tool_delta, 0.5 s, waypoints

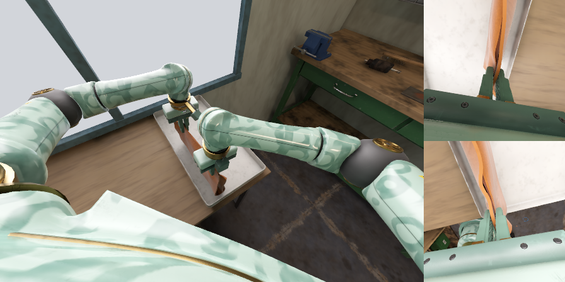R 7 466 212, -3 100 -2, 87 4 49, 7. L -106 467 387, -3 100 -3, -87 -4 -49, 7. Base. Head 20 55. Camera 1396, 0 82 57, 100 0 0

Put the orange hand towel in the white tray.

R505595575511500500497 L494404571490500500493 B500500500
